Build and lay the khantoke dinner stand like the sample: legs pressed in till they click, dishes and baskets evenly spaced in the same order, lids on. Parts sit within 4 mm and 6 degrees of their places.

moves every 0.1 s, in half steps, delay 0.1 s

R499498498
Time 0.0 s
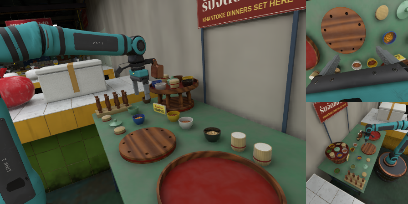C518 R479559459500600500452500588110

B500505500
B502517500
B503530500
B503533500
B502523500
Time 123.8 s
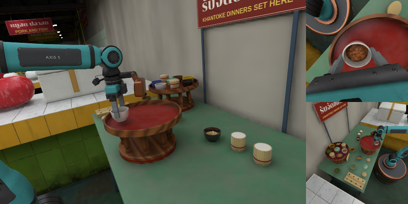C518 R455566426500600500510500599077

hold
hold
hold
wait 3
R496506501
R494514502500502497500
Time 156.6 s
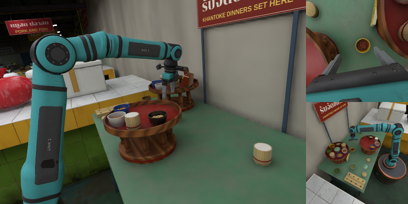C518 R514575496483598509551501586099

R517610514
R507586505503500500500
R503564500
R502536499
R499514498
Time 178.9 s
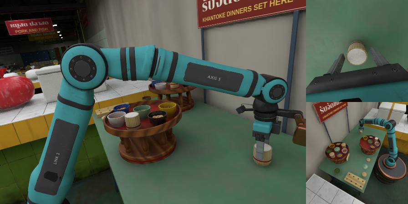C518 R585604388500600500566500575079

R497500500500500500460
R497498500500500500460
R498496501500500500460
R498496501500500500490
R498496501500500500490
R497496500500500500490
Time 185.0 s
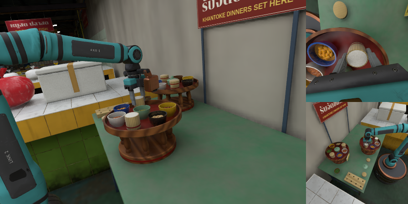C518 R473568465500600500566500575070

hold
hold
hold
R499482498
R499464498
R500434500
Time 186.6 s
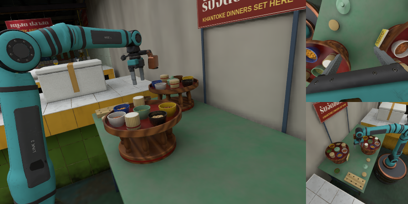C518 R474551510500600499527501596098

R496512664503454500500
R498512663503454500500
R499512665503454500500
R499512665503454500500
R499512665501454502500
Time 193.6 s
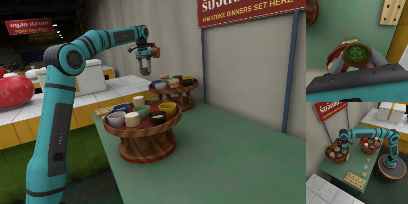C518 R484541538500600500435500576077

R528482336500492500500
R528482336500492500500
R525482336500492500500
R525484336499492498500
R526488338499492498500
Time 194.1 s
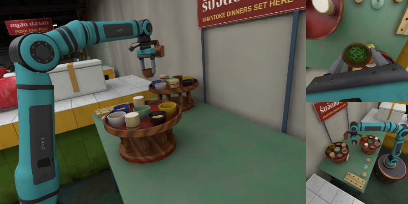C518 R490539501500600500430499571077

R528504339499492498500
R527526345499492498500
R523558359499492498500
R519586382
R513606416498496501500
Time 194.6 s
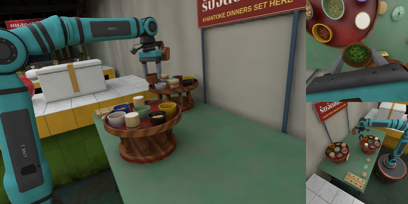C518 R496545467500600500426500567077

R508610447498496501500
R504590473
R500564487
R499532496
hold
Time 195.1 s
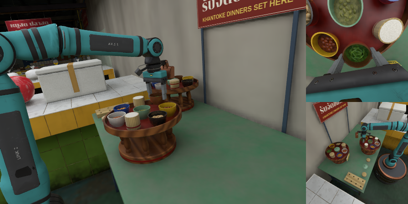C518 R497565458500600500424500565077

hold
hold
hold
hold
R497498500
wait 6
R500506500
R500514500502500499500
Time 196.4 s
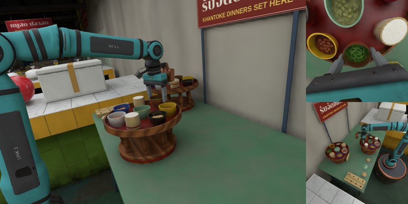C518 R497566458500600500424500565077

R500520500
R499518498
hold
R499504498500502500514
R499500498500502500509
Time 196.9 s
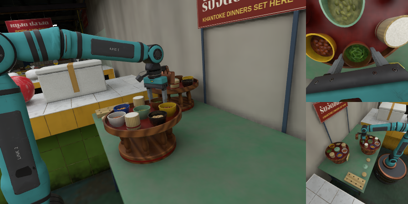C518 R497570458500600500424500566077

R499500498500500500500
hold
hold
hold
R497482500
R497462500
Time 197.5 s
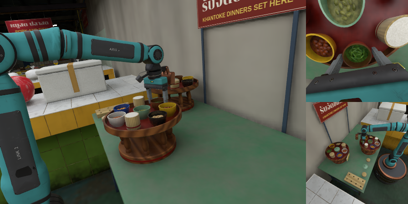C518 R497570458500600500425500566086

R494430499
R492402499
R483382504
R469380510500502500500
R450406518
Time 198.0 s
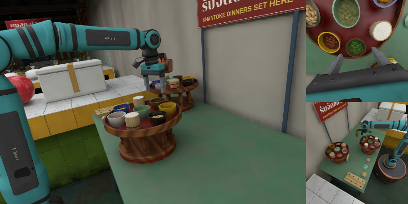C518 R495549459500600500425500566086

R432438525500504500500
R404462535500504500500
R381470544500504500500
R360474551500506500500
R354474553501506502500
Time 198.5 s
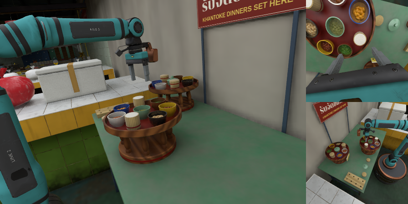C518 R473539468501600500427501568086

R357476554500506503500
R365478550500506503500
R387488542
R412502532501504502500
R440536521
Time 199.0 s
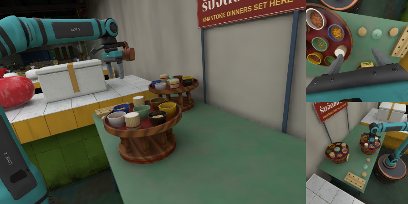C518 R447536478501600499430501571086

R457576515
R471614509
R478638505
R484652503
R488656502
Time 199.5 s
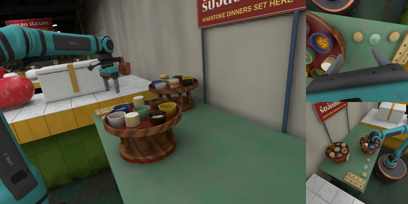C518 R439561481500600499430500572086

R491656502
R494650499
R496630498
R496608498
R497586497
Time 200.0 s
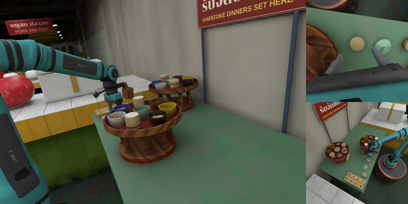C518 R438593482500600499430500572086

R497570497
R499542498502502499500
R499520498
hold
hold
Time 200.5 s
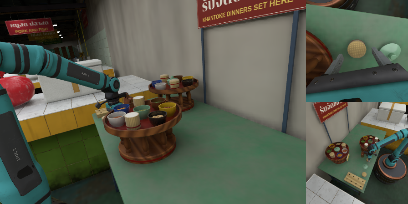C518 R438603481500600500431500572086

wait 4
R500506497
R502516499
R502532499501498502500
R499542498
R499540498
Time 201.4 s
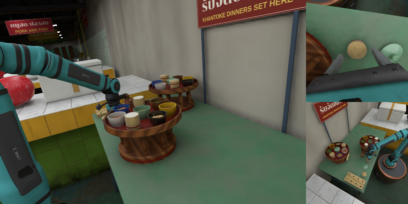C518 R438606482500600500431500572086

R499530498500500500500
hold
R500506497500500500460
R500500497500500500460
R499498498500500500460
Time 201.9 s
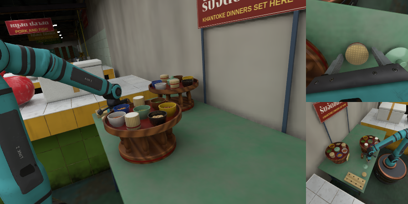C518 R438612481500600500430500572072

R499498498500500500460
R499498498500500500490
R499498498500500500490
R499498498500500500490
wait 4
R500474497
R500450497
R500426497
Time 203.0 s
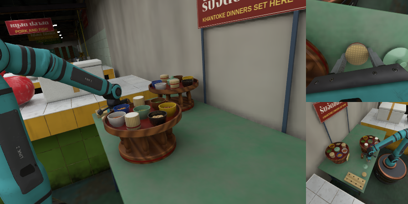C518 R438610482499600500430500572063

R500412497
R505388496
R507368496
R512352493
R518346490
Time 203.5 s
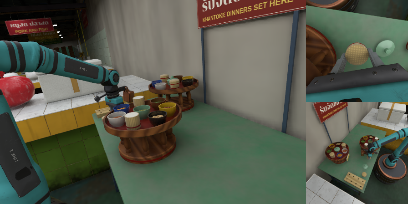C518 R439587481500600500430500572063

R528348484
R537354479
R552378472
R568408467
R586452460
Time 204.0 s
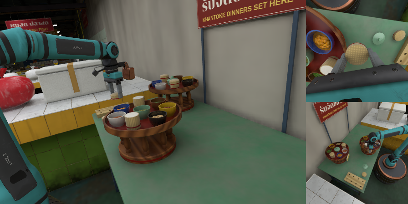C518 R445558478499600500430499572063

R599490454
R604514450
R600522451
R579520460
R555516472
